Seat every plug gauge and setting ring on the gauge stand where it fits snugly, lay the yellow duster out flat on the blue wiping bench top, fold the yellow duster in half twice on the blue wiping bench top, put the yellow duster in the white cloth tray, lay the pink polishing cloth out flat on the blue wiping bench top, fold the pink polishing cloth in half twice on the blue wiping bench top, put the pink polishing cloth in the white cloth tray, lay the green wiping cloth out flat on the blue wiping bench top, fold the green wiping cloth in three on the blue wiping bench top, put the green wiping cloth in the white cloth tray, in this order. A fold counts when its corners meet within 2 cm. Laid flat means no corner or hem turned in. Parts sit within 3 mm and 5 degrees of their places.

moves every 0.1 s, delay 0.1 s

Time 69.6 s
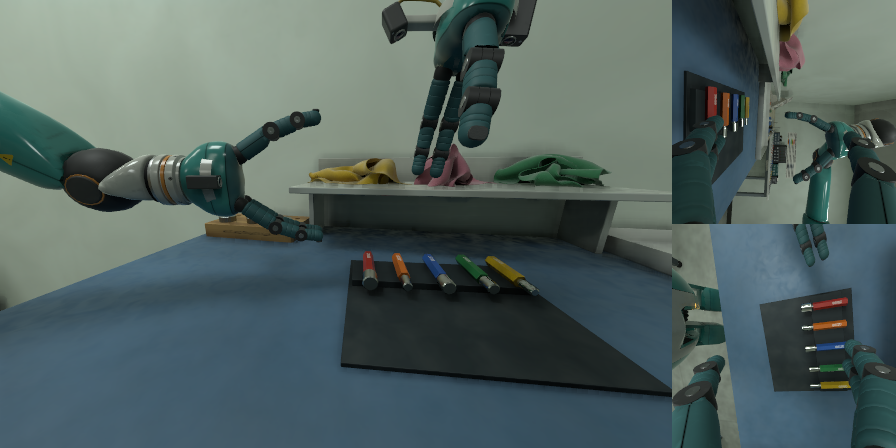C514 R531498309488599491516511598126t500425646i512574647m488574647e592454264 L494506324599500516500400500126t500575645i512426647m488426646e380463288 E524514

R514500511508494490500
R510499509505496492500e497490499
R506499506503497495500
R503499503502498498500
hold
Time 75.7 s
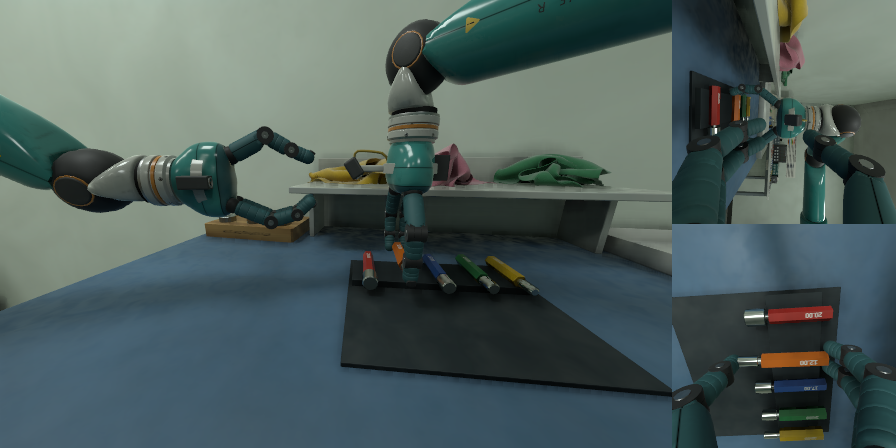C514 R526531323500600500510500600090t500444646i512551647m488550647e580468271 L491506324599500516500400500040t500530646i512473647m488472647e380462287 E524514

hold
R500495499
R500489498500499500500
R500479498500497500500
R500472497500495500500
R499467498500494500500
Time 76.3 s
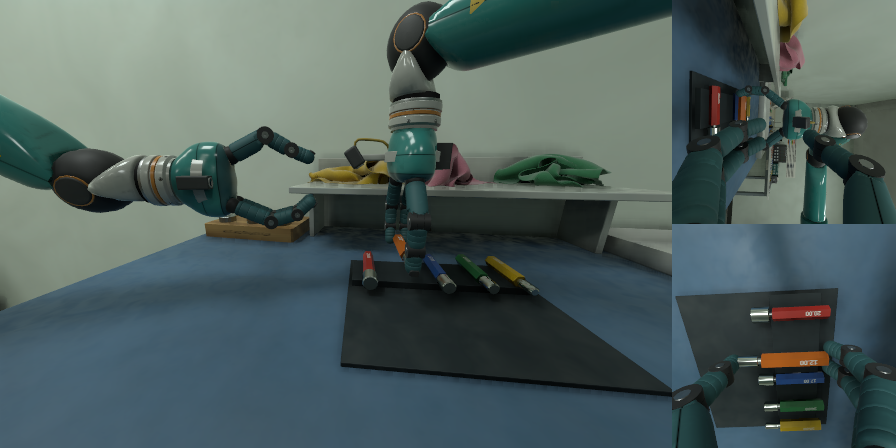C514 R526526322500600500508500600090t500444646i512551647m488550647e580466271 L491506324599500516500400500040t500530646i512473647m488472647e380462287 E524514

R498467499500494500500 L501500500
R496470500500494500500 L507500501
R493474501500493500500 L514500502
R491482502499493500500 L521500503
R489488503499494500500 L525499504
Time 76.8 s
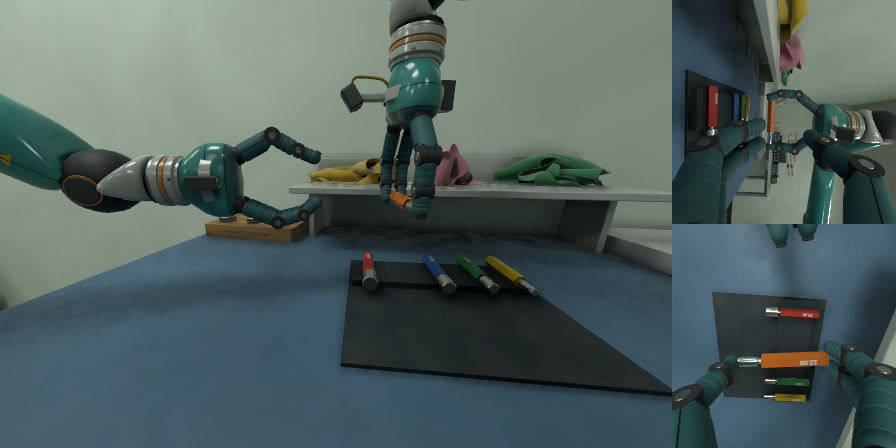C514 R523509322500600500495500600090t500444646i512551647m488550647e577457271 L496506324599500516500400500040t500530646i512473647m488472647e381466290 E524514

R488492504500494500500 L527499505
R490493504500494500500 L526500505500500500500e510523513
R492495503500495500500e490494502 L521500504
R494496502 L513501502
R496497501501499500500 L506499500
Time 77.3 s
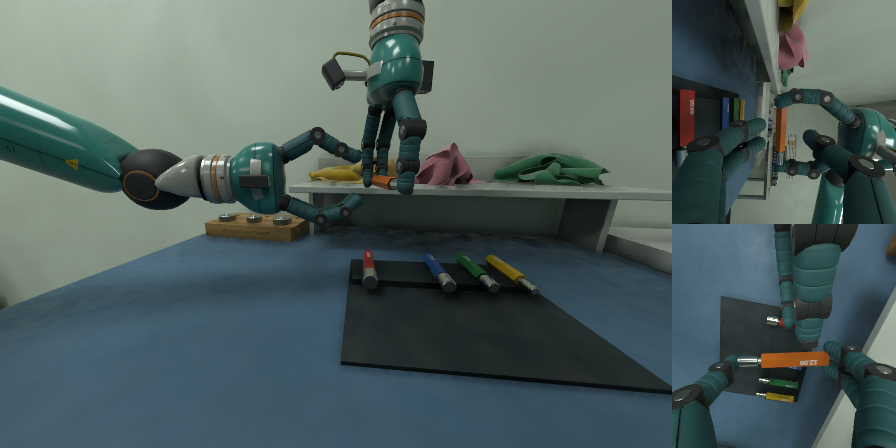C514 R517504324500600499486500599090t500444646i512551647m488550647e570453272 L507505328599500515500400500040t500529646i512473647m488472647e385474298 E524514

hold
hold
hold
L503500501t500497500i500502500m500502500
L507500501t500488497i500509498m500509498
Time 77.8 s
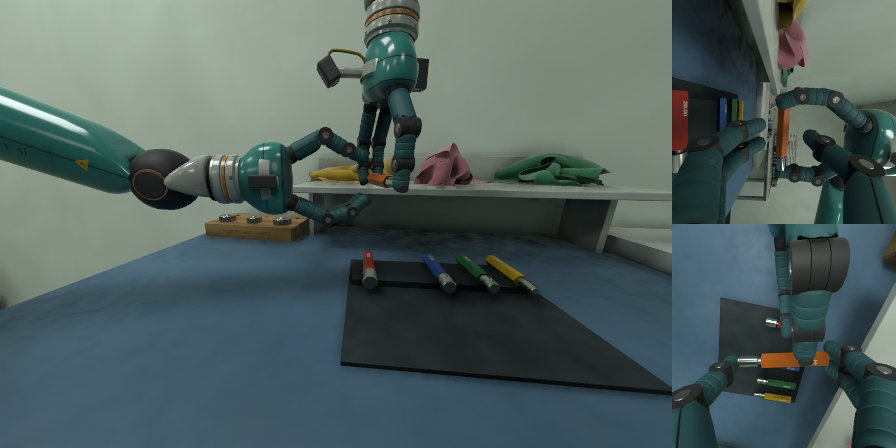C514 R518505324500600500484500599090t500444646i512551647m488550647e571454272 L509506327599500516500400500040t500529646i512473647m488472647e386476296 E524514

L511500501t500496499i500503499m500503499
L512500501t500487496i500510497m500510497
L510500501t500503501i500498501m500499501
R500499500 L508500501t500504502
hold
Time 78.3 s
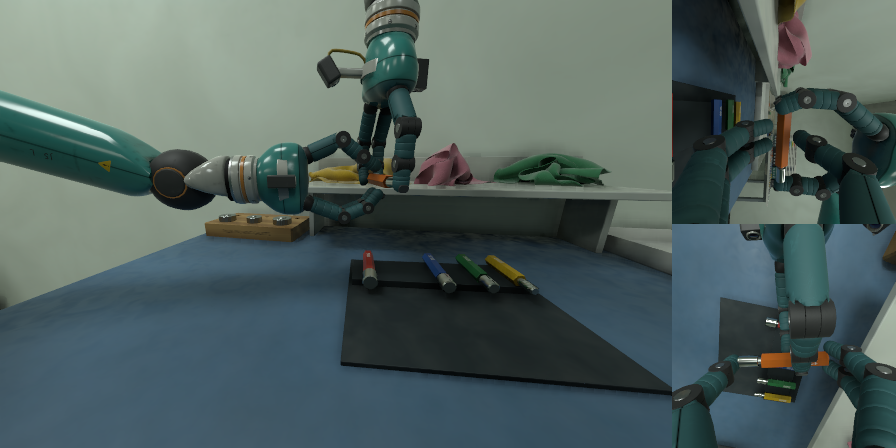C514 R518505324500600500484500599090t500444646i512551647m488550647e571454272 L515506327599500516500400500027t500522644i512478646m488478646e389480299 E524514

hold
L500500500
hold
Lt500495500i500504500m500504500
Lm500505500
Lt500494500i500505500
Lt500495500i500505500m500505500
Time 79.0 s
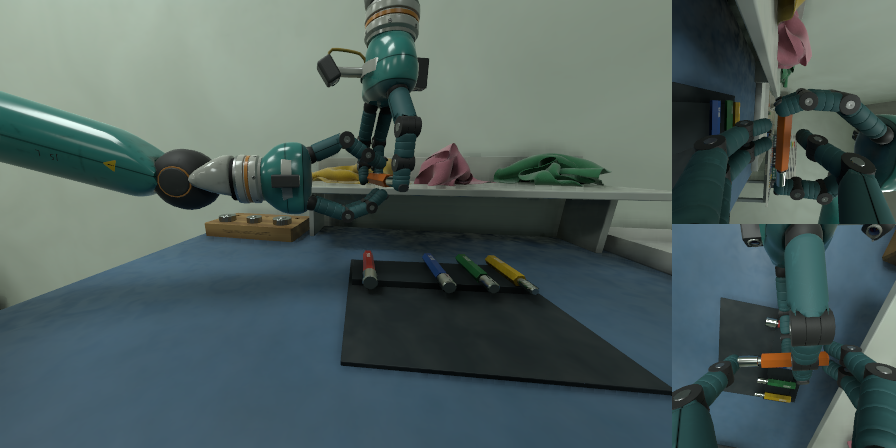C514 R518504324500600500484500599090t500444646i512551647m488550647e571454272 L515506327599500516500400500023t500520646i512480646m488481646e390481299 E524514

Lt500495500i500505500m500505500
Lt500495500i500505500m500505500
Lt500495500i500505500m500505500
Lt500495500i500505500m500505500
Lt500499500i500501500m500501500
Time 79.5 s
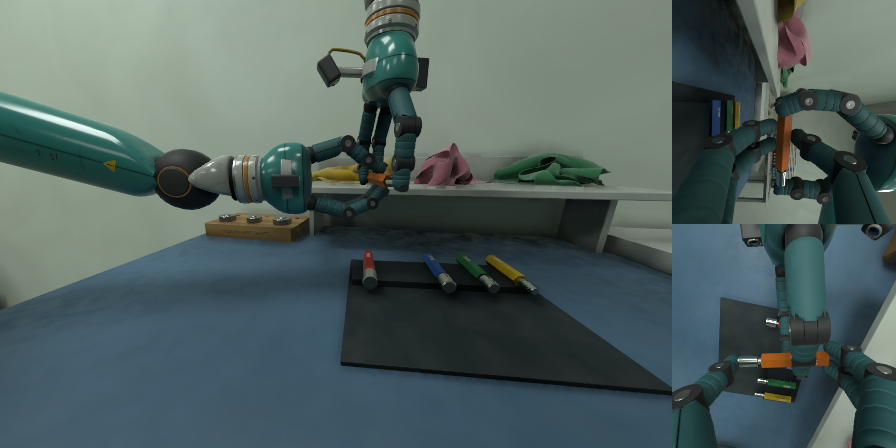C514 R518504324500600500484500599090t500444646i512551647m488550647e571454272 L515506327599500516500400500012t500515646i512486647m488486647e390481299 E524514

Lt500489495i500507497m500508497
Lt500480490i500514494m500515493
Lt500473485i500520491m500521490
Lt500475486
Rt500512501i500491500m500491500 Lt500475486
Rt500504500i500497500m500497500
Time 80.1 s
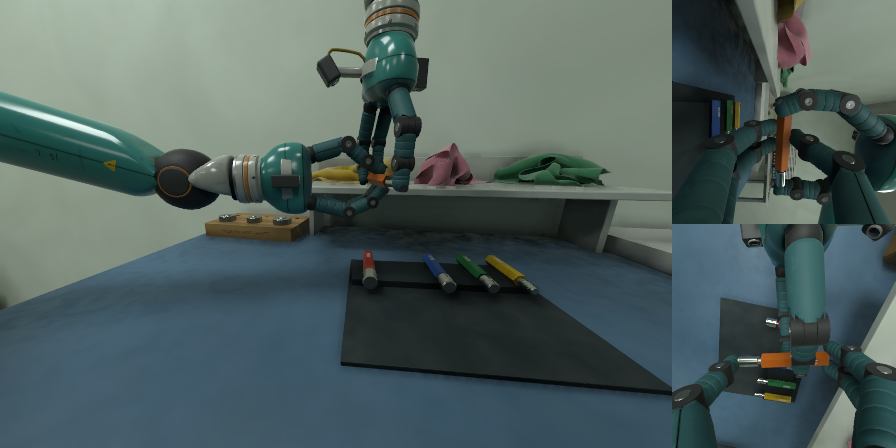C514 R517504324500600500484500599089t500444646i512551647m488550647e571454272 L515506327599500516500400500008t500512645i512487646m488487646e390481299 E524514

Rt500499500i500501500m500501500 Li500520491
Rt500498500i500502500m500502500
R500500500t500497500i500503500m500503500
Rt500496500i500504500m500504500
Rt500491500i500511500m500512500
Rt500494500i500509500m500510500
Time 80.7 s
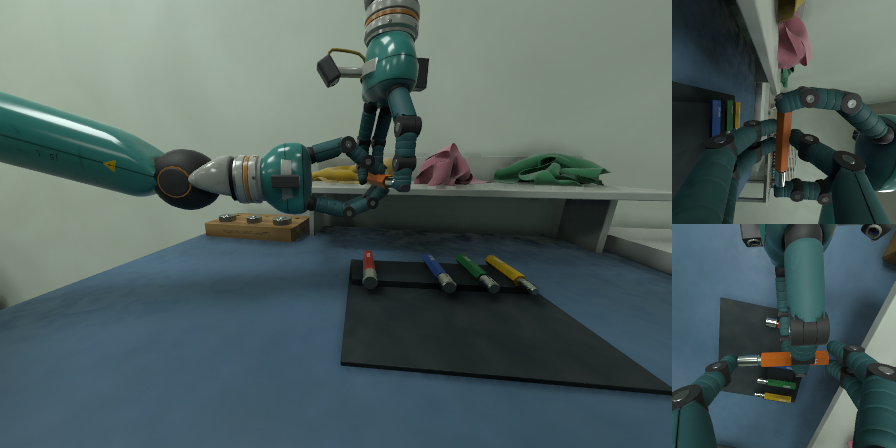C514 R518504324500600500484500599099t500439645i512556647m488555647e571454272 L515506327599500516500400500008t500512645i512487646m488487646e390481299 E524514

hold
hold
Rt500501500
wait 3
R501500500
R504498500
R509496500
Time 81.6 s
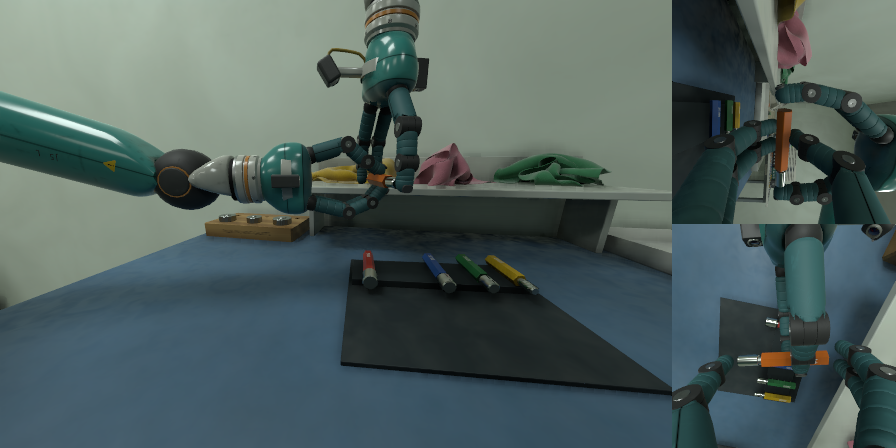C514 R518504324500600500484500599111t500435645i512563647m488563647e571454272 L515506327599500516500400500008t500512645i512487646m488487646e390481299 E524514

R514495500
R517495500
R515495500
R511496500
R506498500
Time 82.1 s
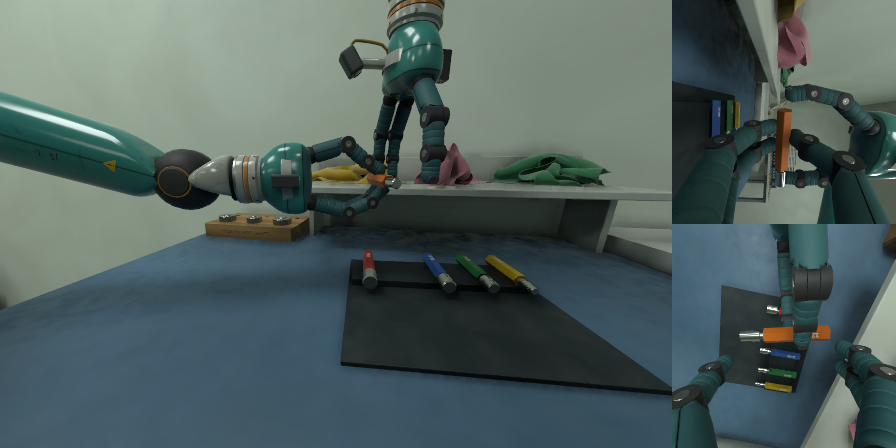C514 R525502324500600500484500599111t500435645i512563647m488563647e577452270 L515506327599500516500400500008t500512645i512487646m488487646e390481299 E524514

hold
R500500500
hold
L499500500
L495500499502500500500
R501500499 L490500499504499501500
R503500498 L481498497508498502500
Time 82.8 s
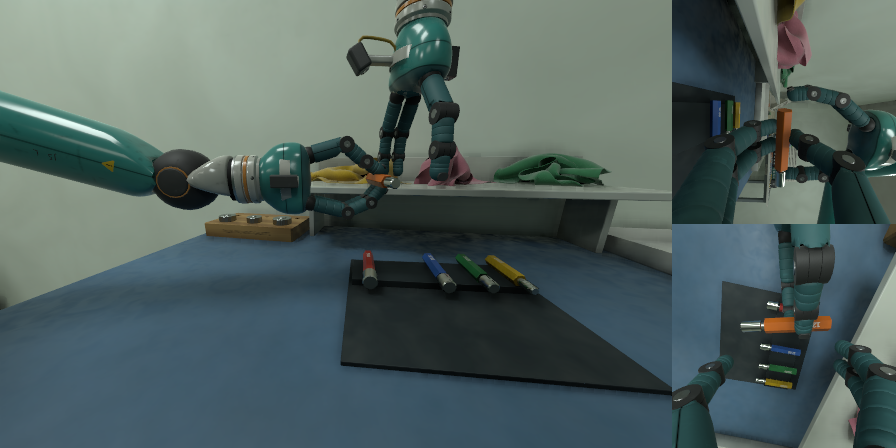C514 R526501324500600500484500599111t500435645i512563647m488563647e578452270 L514506327599500516500400498008t500512645i512487646m488487646e388479298 E524514

R505500497 L473497496512497502500
R505501497 L468498498515496503500
R504503497500501500500 L467498502515496503500
R505505498500502499500 L470498506516496504500
R505507498500503499500 L474499509516495505500
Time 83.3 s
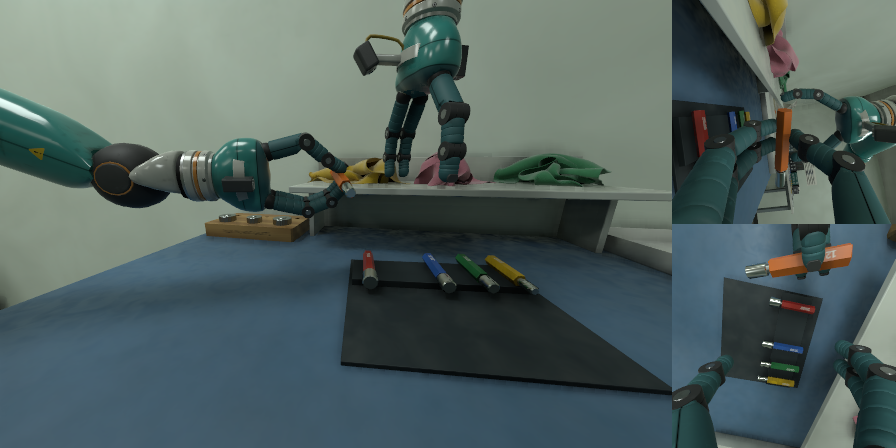C514 R528502323500600500485500599111t500435645i512563647m488563647e580453269 L500505327598501522506403477008t500512645i512487646m488487646e381469290 E524514

R505508498500503500500 L477500512515495505500t500476487m500521490
R505508498500504500500 L478500515515495505500
R505509497500504500500 L478500517515495506500
R506509497500504500500 L479499518515495506500
R507509499500504500500 L480499518515496506500
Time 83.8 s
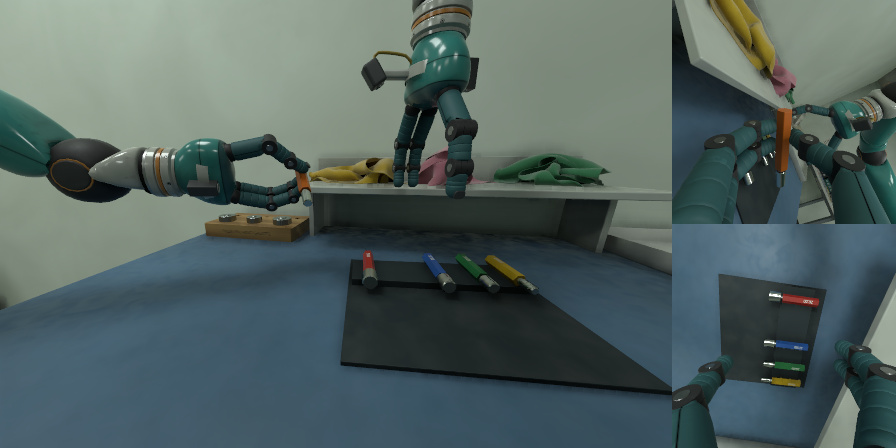C514 R531507321500600500492500600111t500435645i512563647m488563647e584455268 L486504334595503532520416449008t500512645i512487646m488487646e378459284 E524514

R506509500500505500500 L480499519515495506500
R505510500499505500500 L480499519515495506500
R505510499499504500500 L479500518515495506500
R505510499500504500500 L480501518515495506500
R504510499501504500500 L482500518515495506500
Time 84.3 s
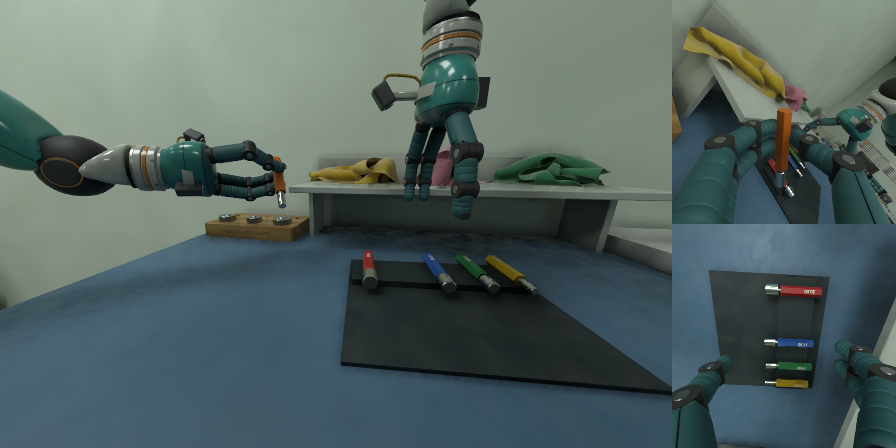C514 R534511321500600500499500600111t500435645i512563647m488563647e586457268 L476504343591504541533434432008t500512645i512487646m488487646e378455282 E524514

R504510499500503500500 L483500521515494506500
R504510499500503500500 L485500523515494506500
R504511500500503500500 L489501526514494506500
R503511500500503500500 L492502530514494507500
R503511500500503500500 L495503534513493507500
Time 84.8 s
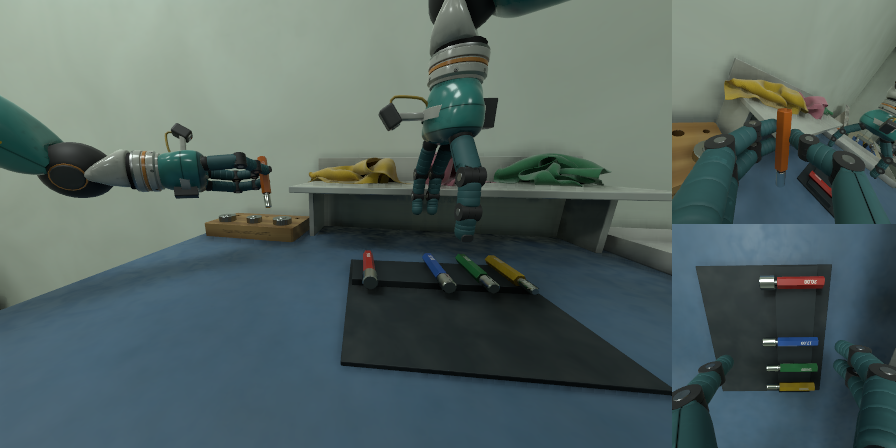C514 R536517320500600500506500600111t500435645i512563647m488563647e589461267 L467504357586502551548462421008t500512645i512487646m488487646e378458283 E524514

R502511499 L499503536512492507500
R501511500500501500500 L504504537511492507500
R501511501 L507505537510492507500
R501510501 L509505538509492506500e511525517
R501510500 L510506537508493506500
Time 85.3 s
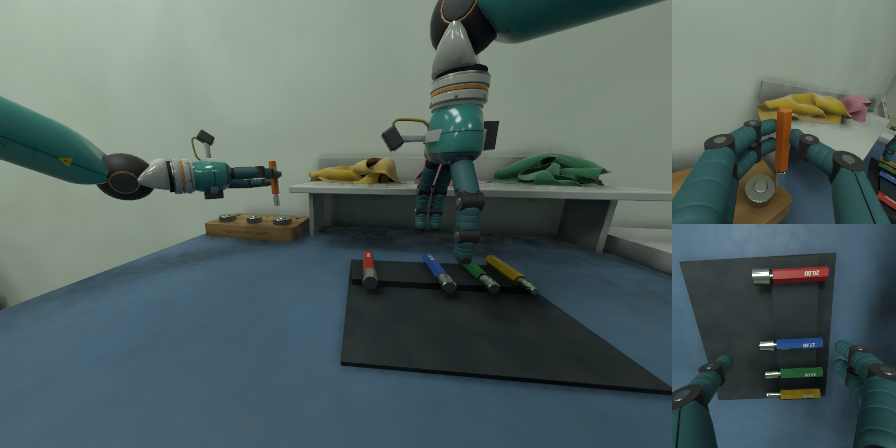C514 R537523321500600500509500600111t500435645i512563647m488563647e589464267 L467507377578501563562486423008t500512645i512487646m488487646e381471291 E524514

R501509501 L511509530507494505500
R501508503 L510511522505495503500
R501507503 L509512515503497502500
R501506503 L508511510502498501500
R501505503 L507509506
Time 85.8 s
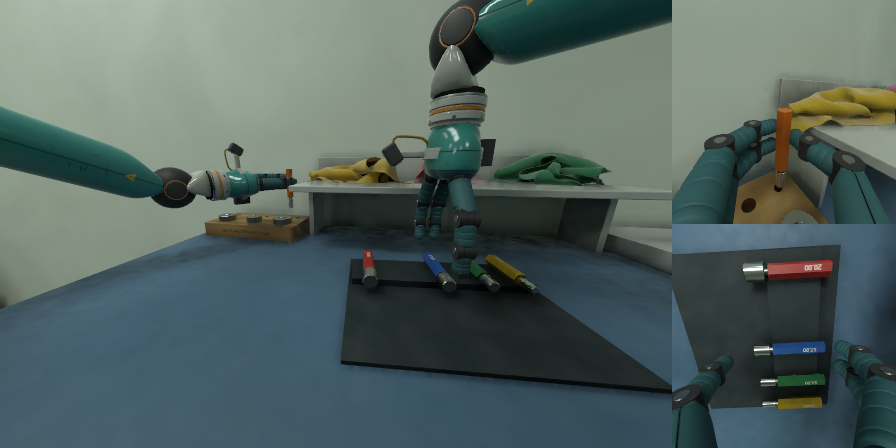C514 R537527322500600500510500599111t500435645i512563647m488563647e587465268 L472511392573499568568498427008t500512645i512487646m488487646e386482299 E524514

R500504503 L506507504
L503504502
L501502501500500501500
hold
R500500500
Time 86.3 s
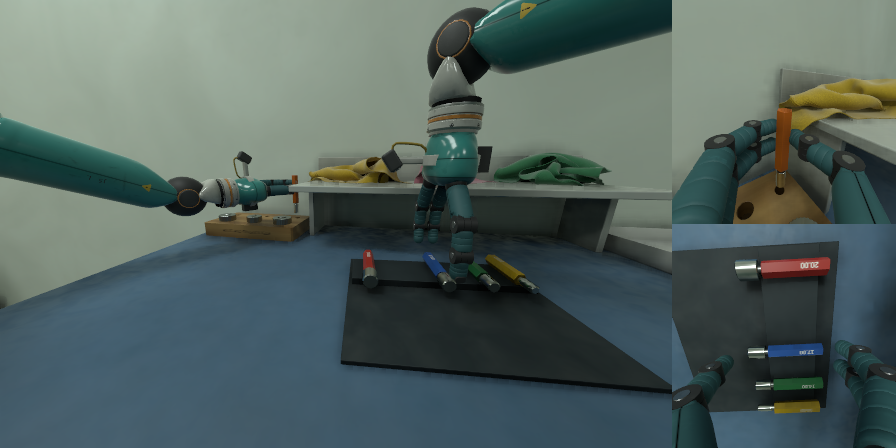C514 R537528323500600500510500599111t500435645i512563647m488563647e587466268 L474513393573499569569499427008t500512645i512487646m488487646e388484300 E524514

hold
L500501500
L501503500
L501505501
L501505501
L501504501
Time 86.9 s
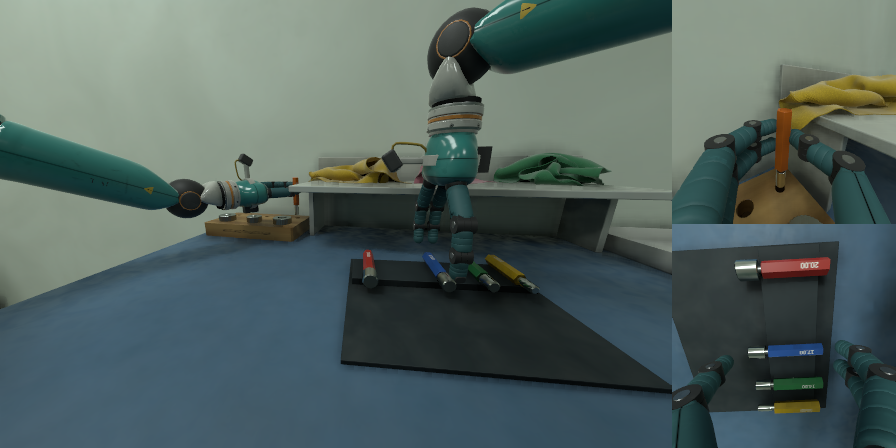C514 R537528323500600500510500599111t500435645i512563647m488563647e587466268 L474515394573499569569499427008t500512645i512487646m488487646e388485301 E524514

L501504501
hold
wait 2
L500501500
hold
L500502499
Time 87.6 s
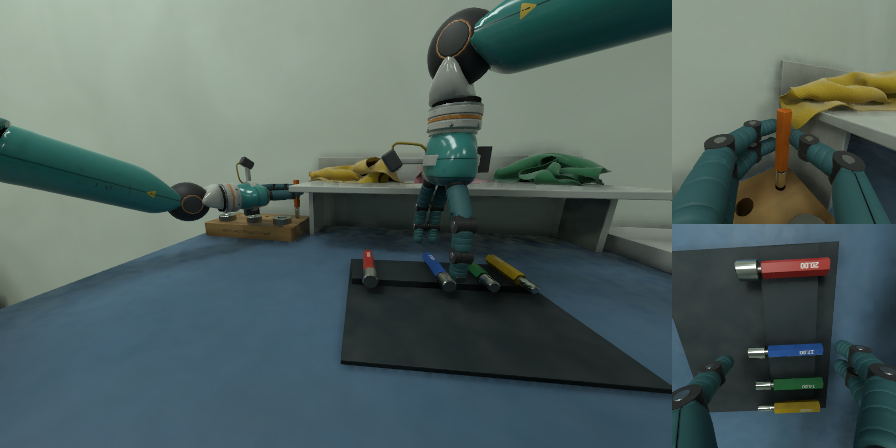C514 R537528323500600500510500599111t500435645i512563647m488563647e587466268 L475516394573499569569499427008t500512645i512487646m488487646e389486301 E524514

hold
L500501500
L500502500
hold
L499502500
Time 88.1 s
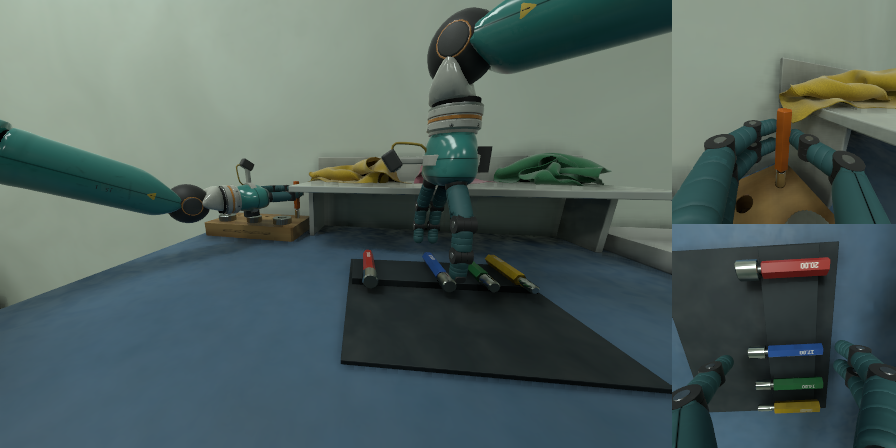C514 R537528323500600500510500599111t500435645i512563647m488563647e587466268 L475518394573499569569499427008t500512645i512487646m488487646e389487301 E524514

hold
L500501501
hold
L500501500
hold
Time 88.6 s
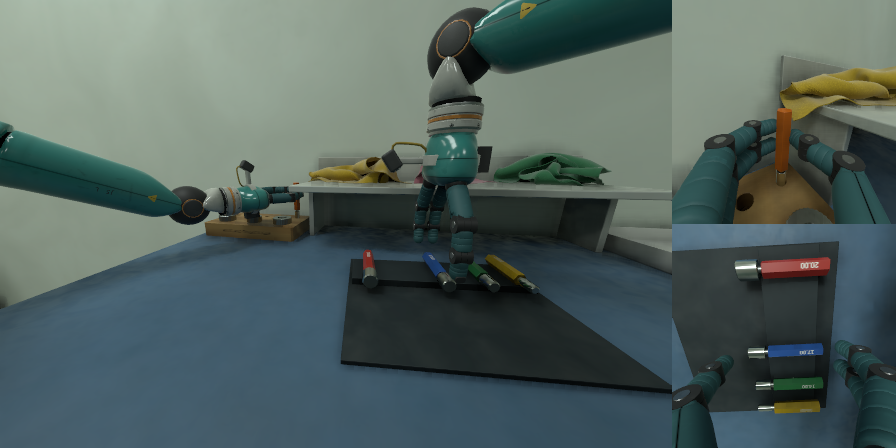C514 R537528323500600500510500599111t500435645i512563647m488563647e587466268 L475518394573499569569499427008t500512645i512487646m488487646e389487301 E524514

hold
hold
L500501500
L500502500
L500504500
L500504500
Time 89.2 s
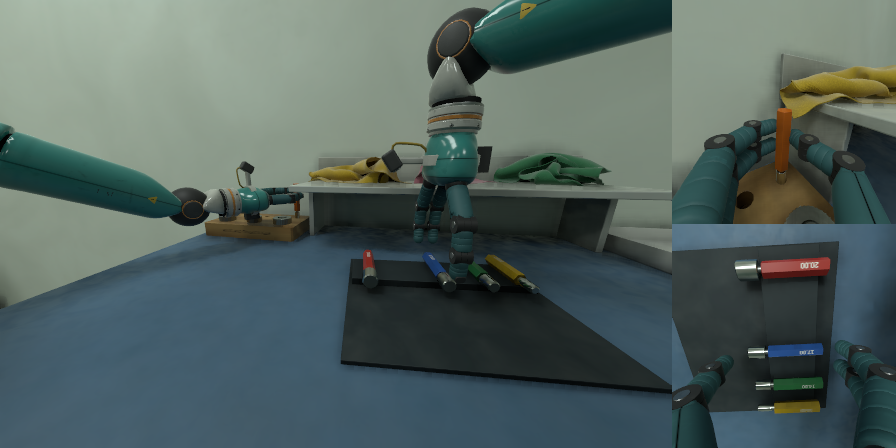C514 R537528323500600500510500599111t500435645i512563647m488563647e587466268 L475519394573499569569499427008t500512645i512487646m488487646e389488301 E524514

L500505500
L500505500
L500505500
L500504500
L500504500
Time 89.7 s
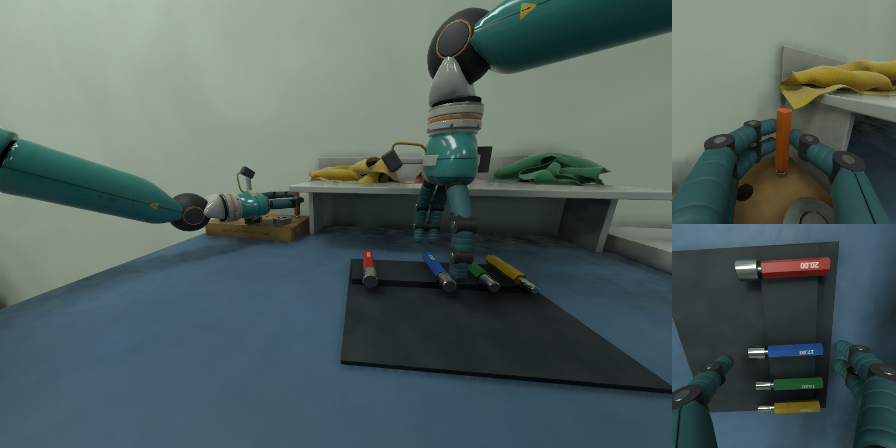C514 R537528323500600500510500599111t500435645i512563647m488563647e587466268 L475521394573499569569499427008t500512645i512487646m488487646e390489301 E524514

L500503500
hold
L500502499500500500500
hold
hold
R501504501
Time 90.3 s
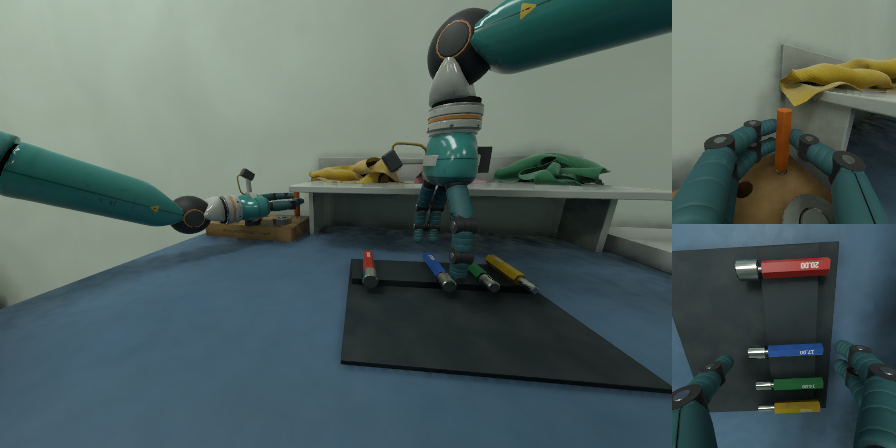C514 R537528323500600500510500599111t500435645i512563647m488563647e587466268 L475522394573499569569499427008t500512645i512487646m488487646e390490301 E524514

R501509501
R502513501
R502513501 L500503500
R501511501
R501509501
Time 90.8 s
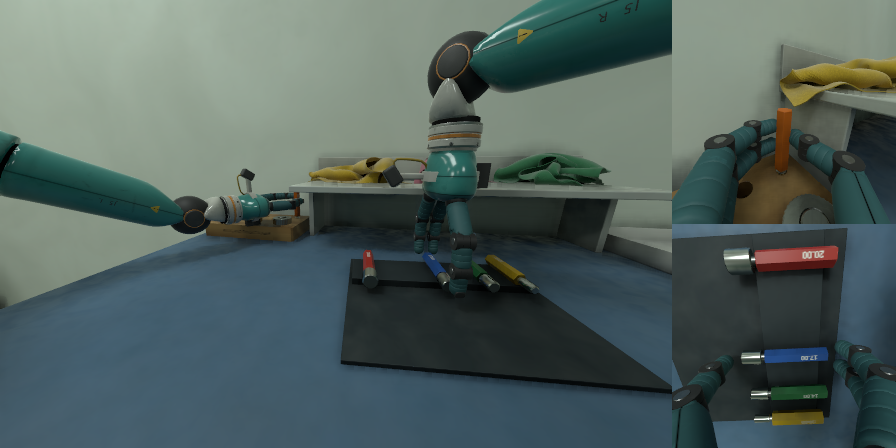C514 R537534324500600500510500599111t500435645i512563647m488563647e587469268 L475522394573499569569499427008t500512645i512487646m488487646e390490301 E524514

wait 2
R500500500
hold
Rt500505500i500497500m500496500 Lt500481491i500515494m500515494
R499500501i500496500 L501502500t500493497i500505498m500505498
R498499501t500505500i500496500m500496500 Lt500501500i500499500m500499500
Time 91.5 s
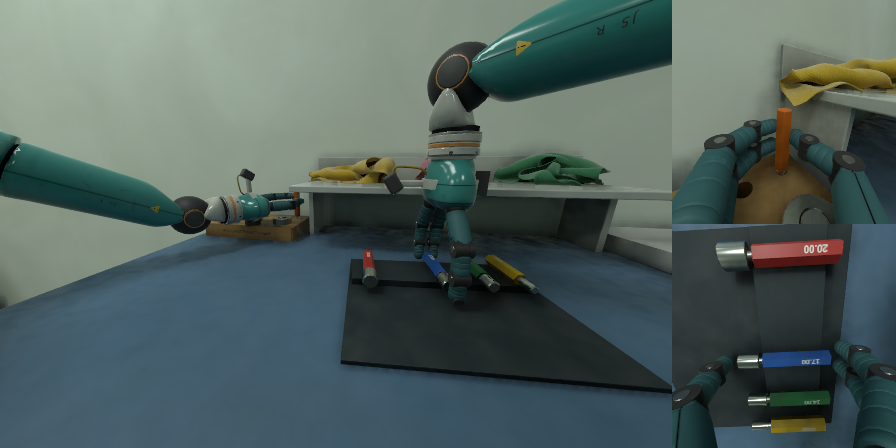C514 R538535324500600500510500599105t500439645i512561647m488561647e587470268 L475522394573499569569499427009t500513645i512486646m488486647e390490302 E524514

Ri500496500m500496500 L500501500t500502500i500498500m500498500
R499500500t500502500i500496500m500496500 Lt500503500i500497500m500497500
Rt500502500i500496500m500495500 Lt500504500i500496500m500496500
Rt500503500i500496500m500495500 Lt500509500i500492500m500493500
Rt500503500i500495500m500495500 Li500494500
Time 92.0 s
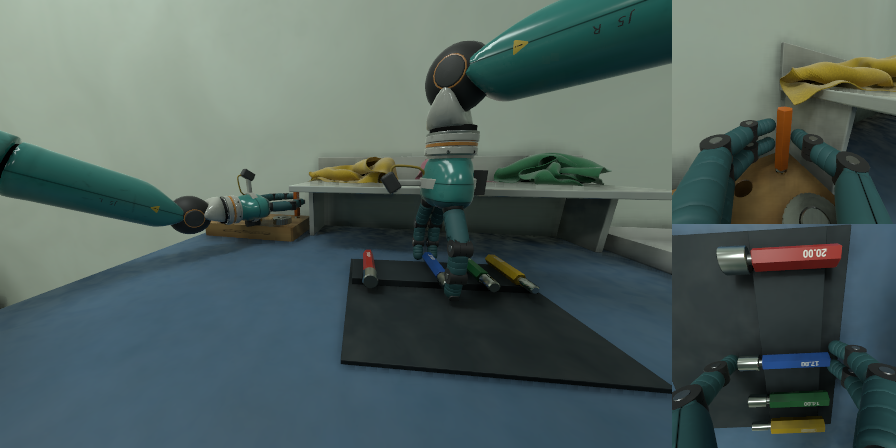C514 R537535324500600500510500599097t500442645i512556647m488555647e586470268 L475522394573499569569499427018t500517645i512482647m488482647e390490301 E524514

Rt500503500i500495500m500495500
Rt500498500i500495500m500501500
Rt500501500i500499500m500498500
Rt500508501i500496501m500494501
R500500500t500514501i500491501m500490501
